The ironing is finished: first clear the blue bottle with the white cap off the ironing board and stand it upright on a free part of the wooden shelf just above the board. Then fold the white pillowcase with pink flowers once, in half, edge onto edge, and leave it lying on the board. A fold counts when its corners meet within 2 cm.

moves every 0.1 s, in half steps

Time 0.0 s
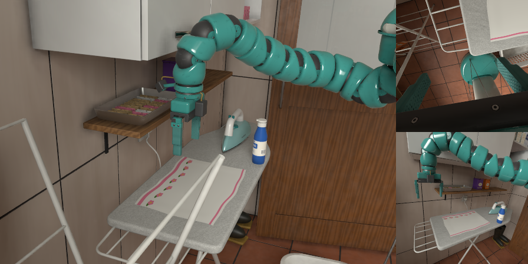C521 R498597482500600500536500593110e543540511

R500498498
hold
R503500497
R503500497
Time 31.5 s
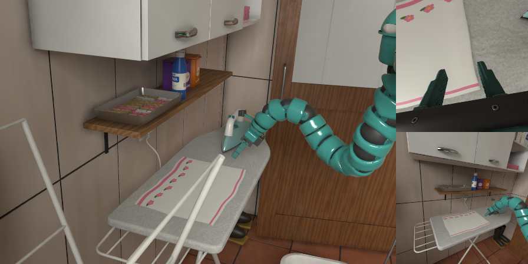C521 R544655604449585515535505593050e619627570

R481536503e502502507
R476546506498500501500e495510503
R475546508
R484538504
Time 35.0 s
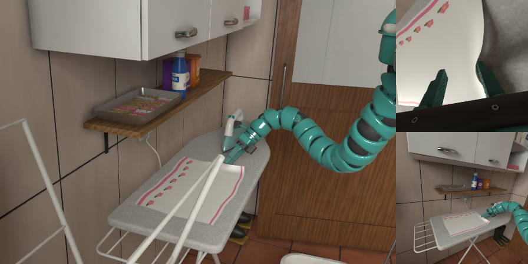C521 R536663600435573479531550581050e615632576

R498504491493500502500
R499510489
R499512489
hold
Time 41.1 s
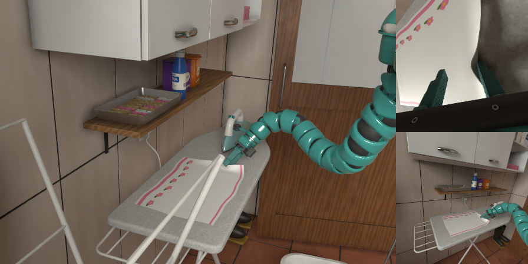C521 R536665598435572477530553579042e615634575

hold
hold
R502500499500500500486
R504500501
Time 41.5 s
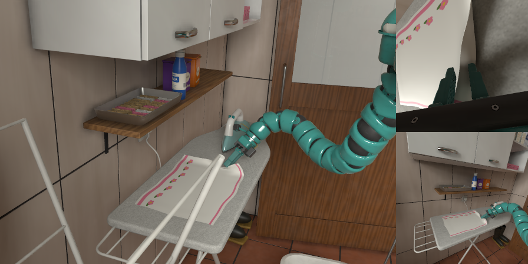C521 R536665598435572477530553579022e615634575

R503502505500500500487
R504504507
R506506508502500500492
R506504508
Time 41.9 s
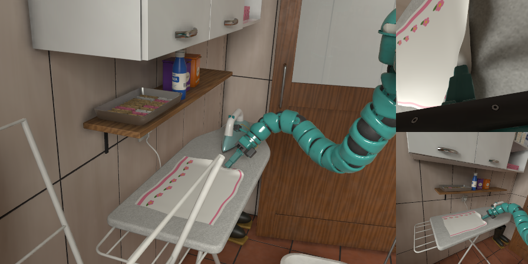C521 R537667600435572477530553579000e616634576

R505504505500500500500
R503502505
R503500503
R502498500
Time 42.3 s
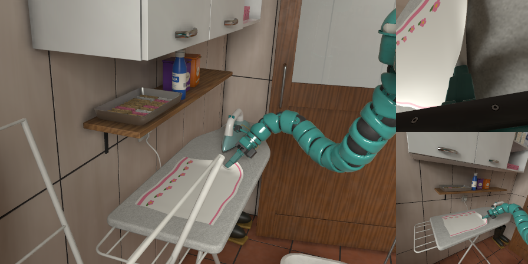C521 R537668602435572477530553579000e616634577

hold
hold
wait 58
R500494494500500500512
R498492491500500500523
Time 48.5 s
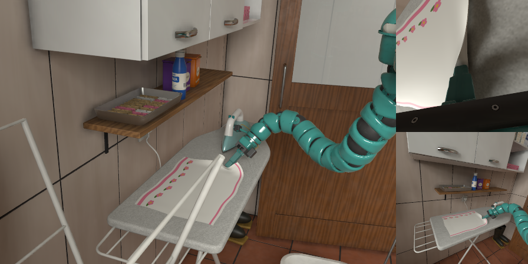C521 R537667601435572477530553579000e616634577

R498492491
R500492492500500500534
R500494492
R500494494500500502516
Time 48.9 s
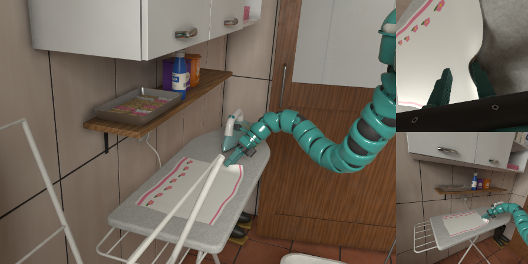C521 R536666600435572477530553579034e616634576

R500494494
R500494494500500500510
R500494494
hold
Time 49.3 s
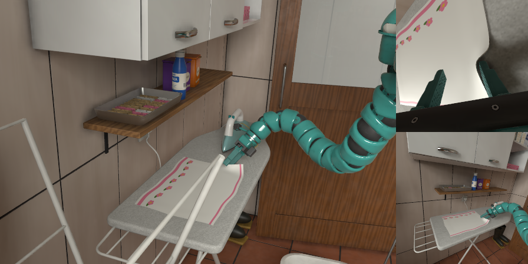C521 R536665599434572477530553579055e615633576

hold
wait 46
R501502502500500500491
R503506505500500500482
R503506505
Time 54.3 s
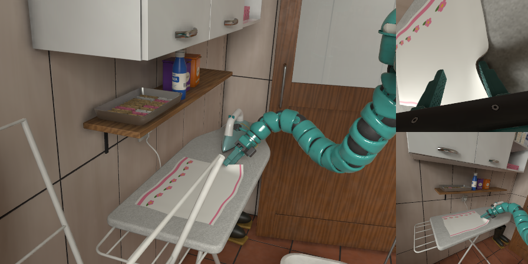C521 R536666600434572476530554579054e615633577

R504508507502500500474
R502506507
R505502505500500500491
R505502505
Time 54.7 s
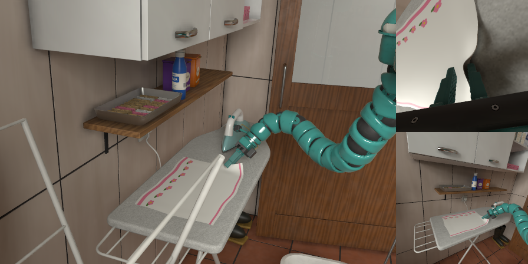C521 R537668602434572476530553579019e616634577

R504502507502500500491
R502502507
R503502505500500500490
R505502505
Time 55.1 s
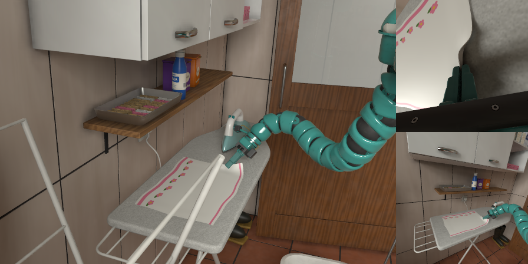C521 R537669603434572477530553579002e616634578

R505502505
R503500503
R502500500
hold
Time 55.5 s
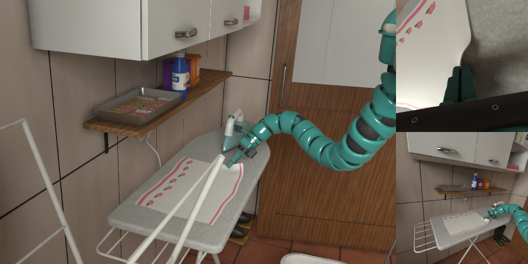C521 R538669604434571476530554579002e616633579

hold
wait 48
R499496498507500498500
R497490495516502496500
R494484490522502493500
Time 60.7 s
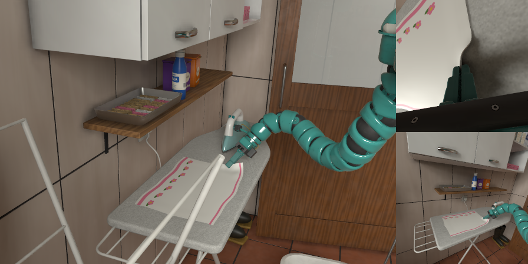C521 R538669605435573479531550581002e616633577

R493480486529500493500
R493482486529500491500
R491480487531500491500e501488480
R489480487531500493500e500492477
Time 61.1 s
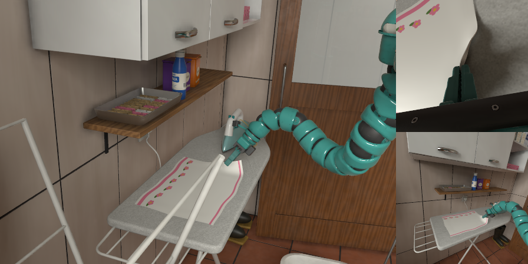C521 R536665602440580495534531589002e616632572

R488482482533500494500e497496472
R485490478531502493500e496500468
R480490472530500495500e494500467
R472484462527500501500e490500466
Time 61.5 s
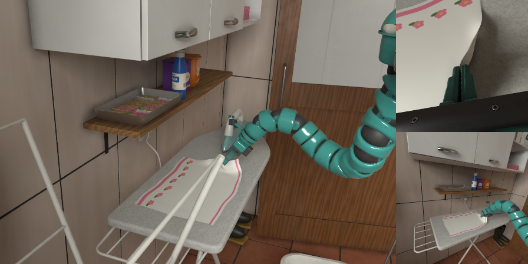C521 R533662598444581517535505593002e615631565

R463476449522500503500
R459472436509500506500
R455468427498500510500
R452468420489500510500
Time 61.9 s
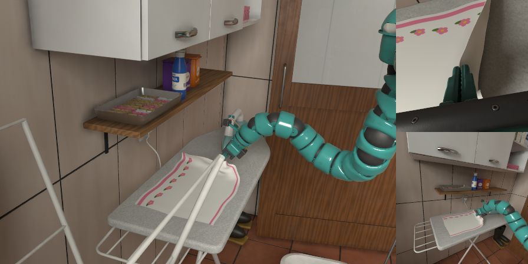C521 R524656585441577524536499593002e610631558

R456474414483500508500
R464484414484500506500
R471490418486500505500
R477492434491498504500
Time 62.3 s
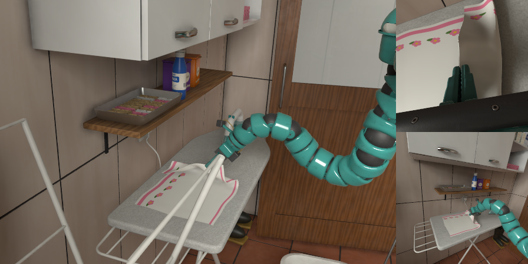C521 R515653568437576516536511593002e602633549

R483494454493498502500
R491496477
hold
hold
